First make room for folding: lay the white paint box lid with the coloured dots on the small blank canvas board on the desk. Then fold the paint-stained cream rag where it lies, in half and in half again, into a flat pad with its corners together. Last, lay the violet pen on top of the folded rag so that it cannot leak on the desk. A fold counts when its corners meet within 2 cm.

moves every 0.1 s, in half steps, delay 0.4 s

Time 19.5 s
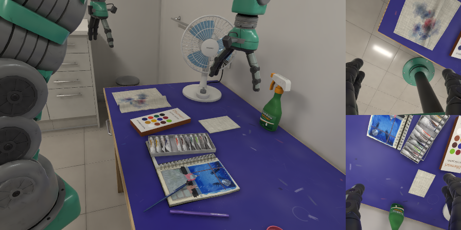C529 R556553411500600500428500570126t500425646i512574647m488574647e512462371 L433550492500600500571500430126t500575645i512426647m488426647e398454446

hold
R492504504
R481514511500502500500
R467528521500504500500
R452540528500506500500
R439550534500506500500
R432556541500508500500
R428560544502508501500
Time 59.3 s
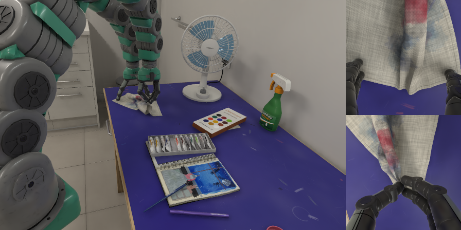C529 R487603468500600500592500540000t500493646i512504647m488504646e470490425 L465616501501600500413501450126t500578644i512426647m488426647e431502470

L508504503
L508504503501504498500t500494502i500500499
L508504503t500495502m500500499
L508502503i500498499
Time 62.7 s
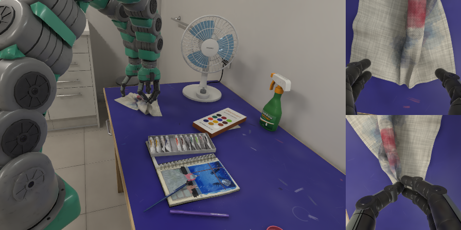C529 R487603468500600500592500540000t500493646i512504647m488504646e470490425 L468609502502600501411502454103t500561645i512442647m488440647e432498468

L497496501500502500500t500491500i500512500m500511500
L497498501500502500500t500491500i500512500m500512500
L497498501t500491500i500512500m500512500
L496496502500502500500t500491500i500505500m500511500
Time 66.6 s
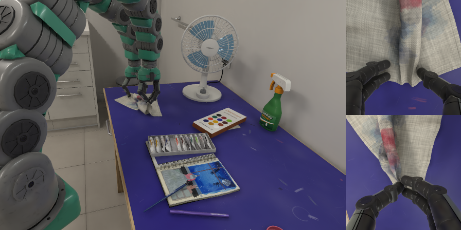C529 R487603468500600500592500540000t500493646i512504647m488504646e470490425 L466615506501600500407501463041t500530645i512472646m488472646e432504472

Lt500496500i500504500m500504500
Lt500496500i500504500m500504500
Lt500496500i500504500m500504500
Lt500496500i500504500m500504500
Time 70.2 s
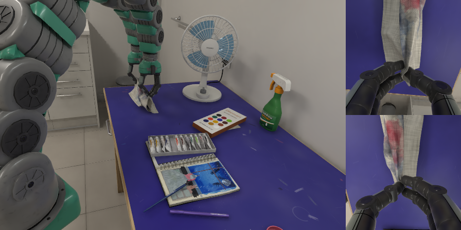C529 R487596472500600500592500540000t500493646i512504647m488504646e470487425 L469598514501600500408501461000t500508646i512495647m488496647e432497473

R508466527 L515476524
R504482515 L507490514
hold
hold
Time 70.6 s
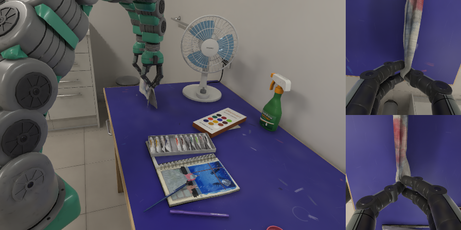C529 R489586479500600499592500540000t500493646i512504647m488504646e471485427 L474589522500600500408500461000t500508646i512496647m488496647e435500476

hold
hold
R492512497 L492512494
R481528492 L484526492
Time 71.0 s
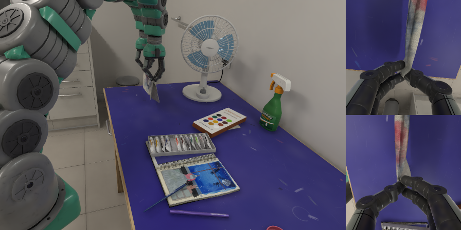C529 R490583481500600500592500540000t500493646i512504647m488504646e472485428 L476586525500600500408500461000t500508646i512496647m488496647e436502477

R472540488 L475538491
R467546485 L468546486
R463550483 L465550484
R463548483 L463546483
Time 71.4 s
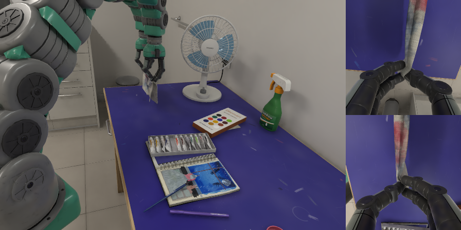C529 R490584481500600500592500540000t500494645i512504647m488503646e471485428 L475587524500600500408500461000t500508646i512496647m488496647e436501477

R461548484 L461540484
R460546481 L457540481
R459544482 L456538483
R457544481 L453540481
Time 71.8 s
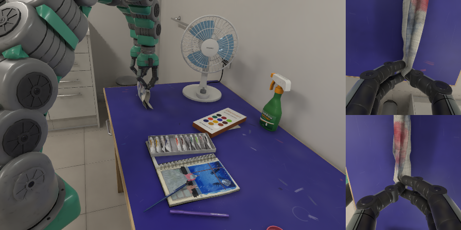C529 R483593478500600500592500540000t500494645i512504647m488500645e467488429 L469597521500600500408500461000t500508646i512496647m488496647e432500477

R462540482 L457532481
R464534486 L461526484
R467530485 L466520487
R474524488 L472518488
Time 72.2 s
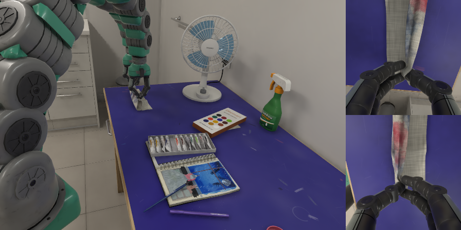C529 R474603475500600500592500540000t500495645i512504647m488500645e461492429 L460606518500600501408501461000t500508646i512496647m488496647e426500477

R487512494 L487510494
R496504499
hold
hold
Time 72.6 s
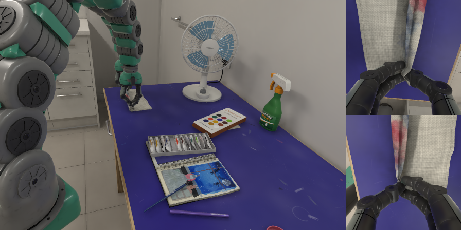C529 R467611471500600500592500540000t500495645i512504647m488500645e455495430 L451612514500600500408501461000t500508646i512496647m488496647e421500477

hold
hold
hold
hold
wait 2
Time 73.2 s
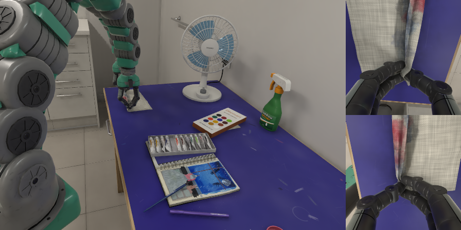C529 R465613471500600500592500540000t500495645i512504647m488500645e454496430 L450613513500600500408500461000t500508646i512496647m488496647e420500477

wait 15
R498498499501500498500 L497500501
R497498498502500497500 L496500499501500498500
R495500497503500495500 L496498499502500497500
R495500497501500496500 L495498497503500495500
R497500498501500496500 L495500497502500494500
R497500498501500496500 L496500499
R497500498501500496500 L497498501501500496500
R497500498503500495500 L498498499503500495500
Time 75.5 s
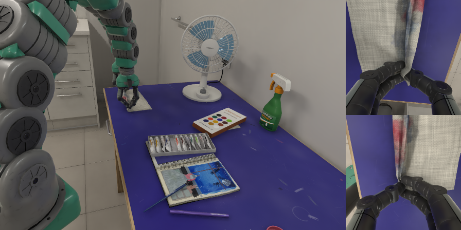C529 R464613470502600501592497540000t500495645i512504647m488500645e452495429 L449613513502600501408502461000t500508646i512496647m488496647e419499477

R497500498503500495500 L497498498503500495500
R495500497 L496496499502500497500
R495500497501500496500 L496498499501500496500
R497498498502500494500 L497500498501500496500
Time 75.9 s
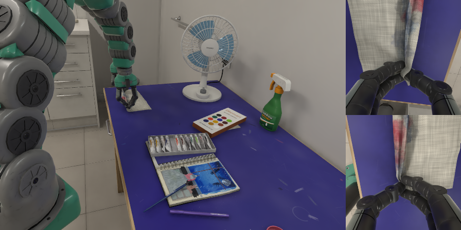C529 R464612470506600502591494540000t500495645i512504647m488500645e449495429 L448613513505600502408505461000t500508646i512495647m488496647e416498477

R496498499 L495500497501500496500
R496498499502500497500 L495498497502500497500
R496498499503500495500 L497498498503500495500
R497498498502500494500 L496500499
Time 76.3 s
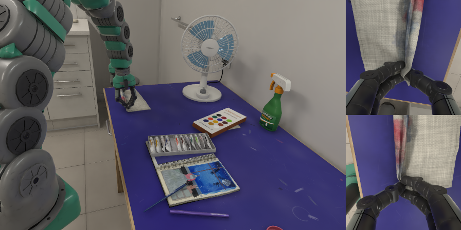C529 R463612470509599504591490540000t500495645i512504647m488500645e444494428 L447613512509600504408510461000t500508646i512495647m488496647e412497477

R496498499501500496500 L496500499501500496500
R496498499502500497500 L496500499502500494500
R496498499503500495500 L496500499
R496498499 L495500497501500496500
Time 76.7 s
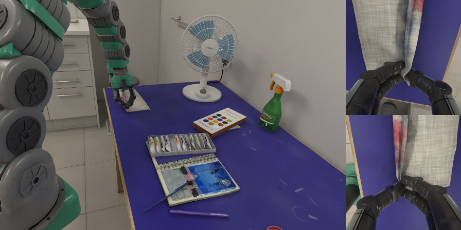C529 R462612469512599505591487540000t500495645i512504647m488500645e442494427 L447612512512599506409513462000t500508646i512495647m488496647e411496476

R496500499501500496500 L495498497501500496500
R497500498502500494500 L495498497502500497500
R497498498 L497498498502500497500
R497498498502500497500 L497498501503500495500
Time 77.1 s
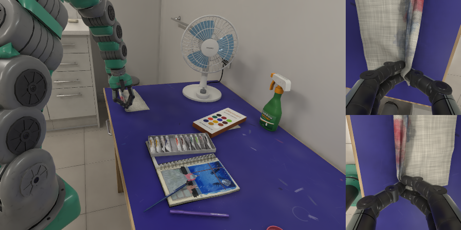C529 R461612469515599506590483539000t500495645i512504647m488500645e438494426 L446612512515599507409516462000t500508646i512495647m488496647e408495477

L499498502
hold
R499502497
hold
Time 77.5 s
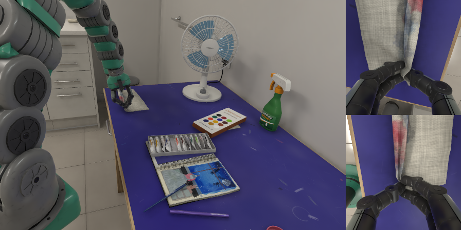C529 R461611469519598508590480539000t500495645i512504647m488500645e434494425 L445612511517598508410519462000t500508646i512495647m488496647e405495476

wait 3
Le488504504
hold
Le482508505
hold
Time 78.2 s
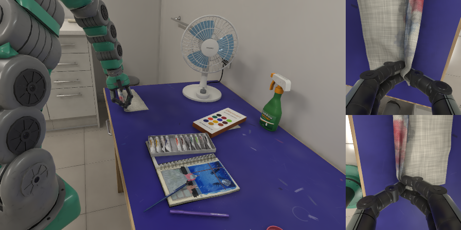C529 R460612469519598508590479539000t500495645i512504647m488500645e433494425 L445612511519598509410521462000t500508646i512495647m488496647e404495476

Le483510503
L499500502500500500500
Le482512502
L500502500e480514501
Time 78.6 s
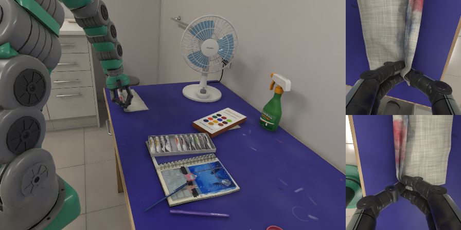C529 R460612469519598508590479539000t500495645i512504647m488500645e433494425 L445612511519598509410521462000t500508646i512495647m488496647e401495477

Le484516499
L499502497e485514497
R500500500501500498500 Le487510498
R500500500502500497500 L500500500502500497500
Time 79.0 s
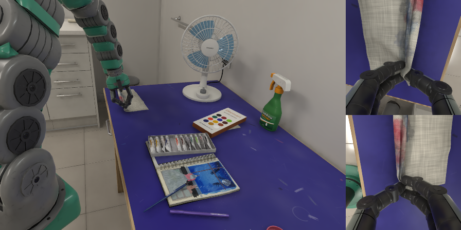C529 R460612469519598508590479539000t500495645i512504647m488500645e433494425 L445612511519598509410521462000t500508646i512495647m488496647e398497478

R498500499502500494500 L497500501503500495500
R498500499502500494500 L498500499502500494500
R498500499502500494500 L497500498502500494500
R498502499502500494500 L498500499502500494500
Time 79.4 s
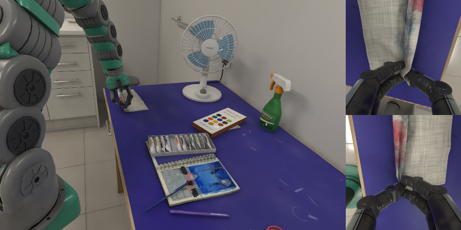C529 R460612469520598509589478539000t500495645i512504647m488500645e432494425 L445612511519598509410521462000t500508646i512495647m488496647e394500477

R498502499504500493500 L498500499503500492500
R498500499504500493500 L499498502503500492500
R497498501502500494500 L497498501503500492500
R496500502502500494500 L497500501502500494500
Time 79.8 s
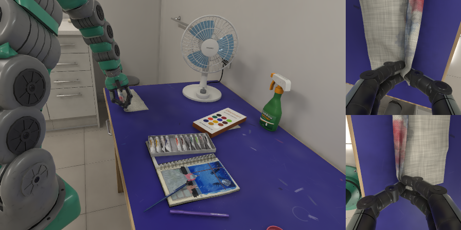C529 R460611468524597510589474539000t500495645i512504647m488500645e429495424 L445612511523597510411525462000t500508646i512495647m488496647e392500478

R497500501504500493500 L498500499502500494500
R498500499504500493500 L499500497503500492500
R497500501502500494500 L498500499503500492500
R497500501502500494500 L497500501502500494500
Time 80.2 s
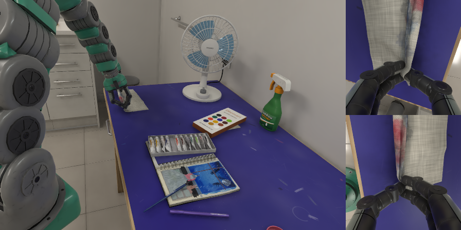C529 R460612468529595512587469538000t500495645i512504647m488500645e423497423 L444612511528595513413531463000t500508646i512495647m488496647e388500478

R498500499503500495500 L497500501502500494500
R498500499503500495500 L497500501503500492500
R498500499503500492500 L498500499503500492500
R498500499503500492500 L498500499503500495500
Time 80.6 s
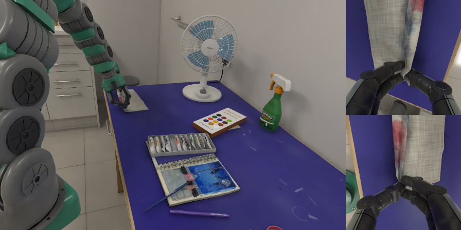C529 R459612468533594514586465537000t500495645i512504647m488500645e420498422 L444612511532594514414535463000t500508646i512495647m488496647e385500478

R498500499502500494500 L498502499503502495500
R498500499502500494500 L498502499502502494500
R498500499502500494500 L497500501503500492500
R498500499504500493500 L497498501503500492500
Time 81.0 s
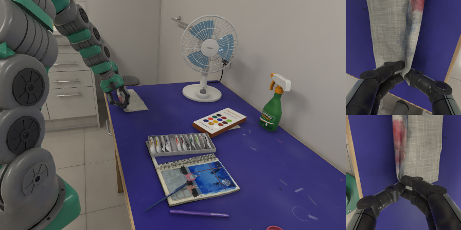C529 R459612468537592516584460536000t500495645i512504647m488500645e416500420 L444612511537592516416540464000t500508646i512495647m488496647e382500478

R498500499504500493500 L498500499502500494500
R498500499502500494500 L498500499502500494500
R500500500502500494500 L498502499502500494500
R500500500502500494500 L498502499503500492500
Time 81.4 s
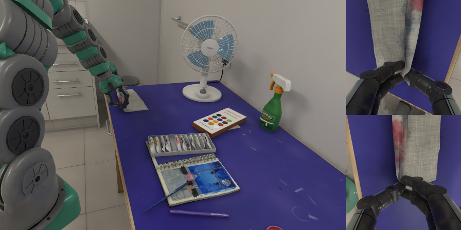C529 R459612468541589517582455536000t500495645i512504647m488500645e410502418 L444612511541589518418545466000t500508646i512495647m488496647e379501479

R498500499504500493500 L498502499503500492500
R498500499504500493500 L498500499502500494500
R497500501502500494500 L498498499502500494500
R497500501502500494500 L497498501504500493500
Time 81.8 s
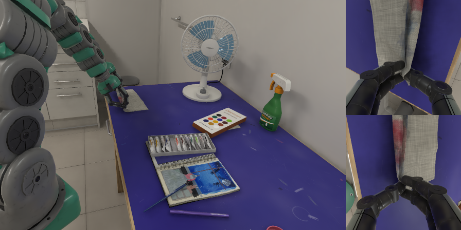C529 R459612468545587519580451535000t500495645i512504647m488500645e407504417 L443612511544587519419549466000t500508645i512495647m488496647e377501479

R498500499503500495500 L497500501504500493500
R498500499504500493500 L498502499502500494500
R498502499503500492500 L498500499502500494500
R498502499502500494500e486510496 L498500499503500492500
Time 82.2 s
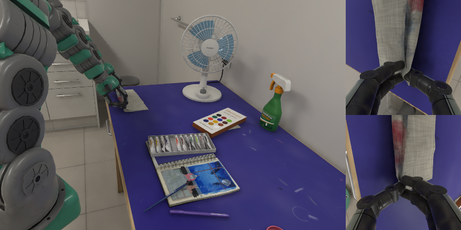C529 R458612468549585521578447534000t500495645i512504647m488500645e403507415 L443612510549585521422553467000t500508645i512495647m488496647e375502479

R498500499502500494500e489506498 L498502499503502492500
R498500499502500494500e488508497 L498502499502502494500
R498500499504500493500e487510494 L498500499502500494500
R498500499504500493500e487510494 L498500499502500494500
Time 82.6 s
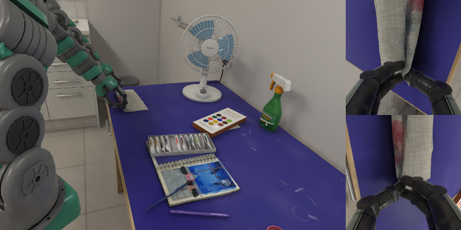C529 R458612468553582523575442533000t500495645i512504647m488500645e399510413 L443612510552582523424557468000t500508645i512495647m488496647e373503479

R498500499502500494500 L498500499503500492500
R500502500502500494500 L497500501504500493500
R500502500502500494500 L497500501503500495500
R498500499503500495500e489508495 L499500502502500494500
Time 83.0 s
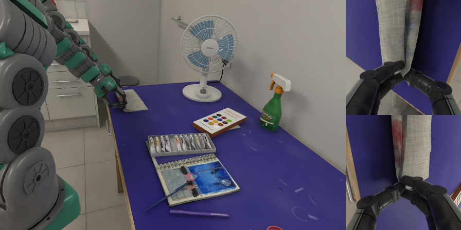C529 R458612468556579524572439531000t500495645i512504647m488500645e397512412 L443612510556579524427561469000t500508645i512495647m488496647e370505480

R498500499503500495500e489506498 L500500500502500494500
hold
hold
hold
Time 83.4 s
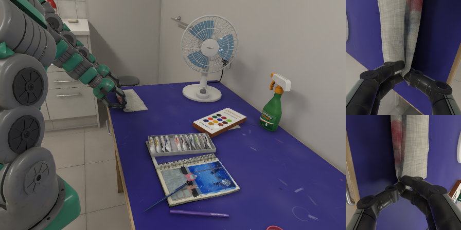C529 R458612468560576526569434530000t500495645i512504647m488500645e394515410 L442612510560576526430565471000t500508645i512495647m488496647e368507481

hold
hold
hold
Le516492498
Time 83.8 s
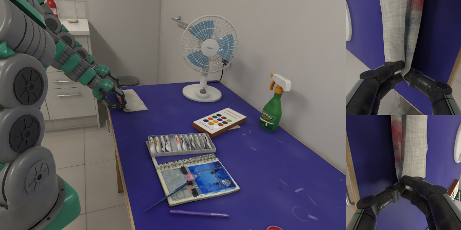C529 R458612468562574527568433529000t500495645i512504647m488500645e393515410 L442612510561574527432567471000t500508645i512495647m488496647e367507481

hold
Le523488498
hold
Le528486497
R496498499 L497498498
R491496496 L489498495
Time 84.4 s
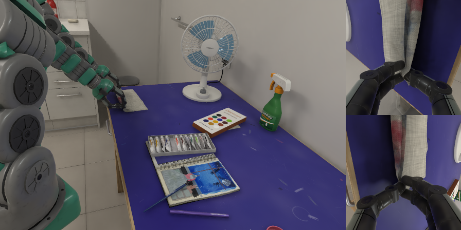C529 R458612467562574526568433529000t500495645i512504647m488500645e393515410 L442612510561574526431567471000t500508645i512495647m488496647e369506481

R487494494e489490498 L487496494
R486494493e491488499 L487494494
R489496495e494492498 L491494496
Re497498501
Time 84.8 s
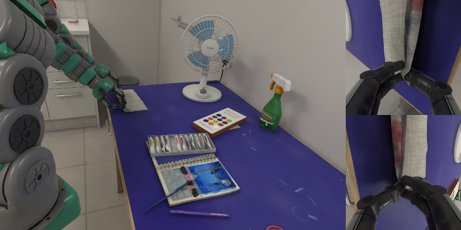C529 R457612467562574526568433529000t500495645i512504647m488500645e393515410 L442612510561574527431567471000t500508645i512495647m488496647e373503480

hold
hold
R501500498496500509500 L502500501496500509500t500485493m500511495
R501502498492500516500t500504497i500497497m500502499 L502500501493500517500t500493496i500504497m500503497
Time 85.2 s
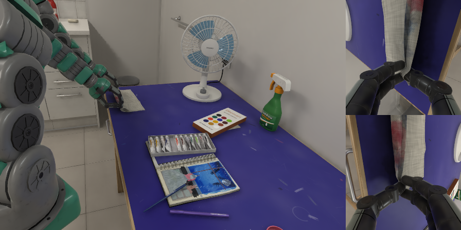C529 R455610466562574527568433530000t500495645i512504647m488500645e391513409 L439611509561574527432567471000t500508645i512495647m488496647e371502479

R498502499491500521500t500489500i500511500m500515502 L497500498490500522500t500508499i500490499m500489499
R491500499490500522500t500483501i500519500m500521502 L492502494490500522500t500518500i500481500m500481500
R489500498490500522500t500479501i500521500m500517501 L489502498492500523500t500520501i500478500m500478501
R489502498490500522500i500514500m500514501 L491504496491500525500t500513501i500485501m500486501
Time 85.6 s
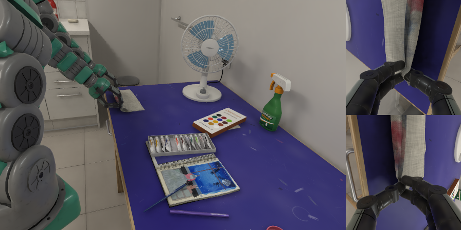C529 R455611466560576526570435530000t500495645i512504647m488500645e392512410 L440611509560576526430565471000t500508645i512495647m488496647e371502479

R491502496492500523500 L490504493489498524500i500494500
R491500496492500523500 L491502496491498525500
R491500496490500522500 L491502496491500525500
R492502497490500522500 L492502494491500525500
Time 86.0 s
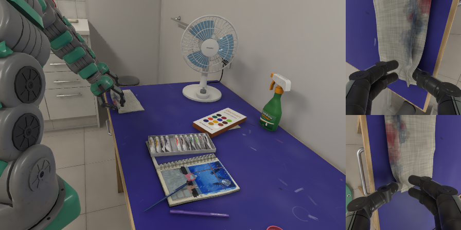C529 R453611465548586520579448534021t500480645i512520647m488518646e403502416 L438611508548585521421552467025t500522645i512480647m488480647e368502478

R497502498490500522500 L496502499492500523500
R501500498490500522500 L501500498492500523500
R501484498491500521500 L504492501493500517500
R503462499491500521500 L503482499496500514500
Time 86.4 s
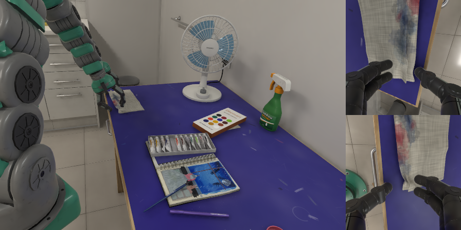C529 R451611464533593514586464537035t500473645i512526646m488525647e416495420 L435612507533593514414536464036t500527646i512474647m488474647e372502477

R507436493490500522500 L503472499496500514500
R515422477488500526500 L502464501495498516500
R524428449491500521500 L503454502493496517500
R537446422495500511500 L507450497492492519500
